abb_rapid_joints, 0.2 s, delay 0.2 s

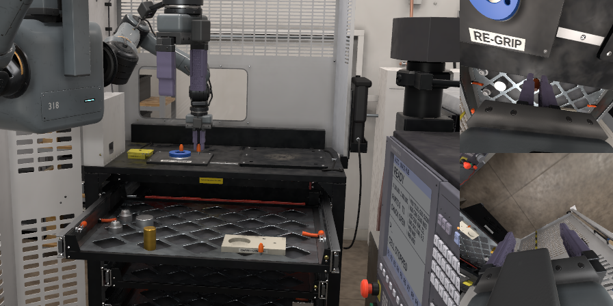R joints 139 13 -147 62 -84 60 117, 579 -276 1628, 0 0 -100, 0 -100 0, 94. L joints 58 127 -97 91 -56 18 -11, 35 747 1293, 0 0 -100, 94 35 0, 14. Torso joints 785. Base. Camera 1120 -1177 1726, -44 88 -20, 89 45 2
T_ROB_R: MoveAbsJ [139.4,12.9,-146.8,62.0,-83.6,59.9,117.1], vmax, fine, tool0;
T_ROB_R: g_MoveTo 94.0;
T_ROB_L: MoveAbsJ [58.4,126.5,-97.2,90.7,-56.3,17.9,-10.9], vmax, fine, tool0;
T_ROB_L: g_MoveTo 14.5;
Set_torso [784.5];
Set_base [0.0,0.0,0.0];

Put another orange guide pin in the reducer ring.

T_ROB_R: MoveAbsJ [139.3,12.9,-146.8,62.1,-83.6,59.9,117.1], vmax, fine, tool0;
T_ROB_L: MoveAbsJ [58.0,128.1,-104.9,78.1,-52.8,26.7,-22.9], vmax, fine, tool0;
T_ROB_L: g_MoveTo 0.0;
Set_base [0.1,-0.2,0.0];
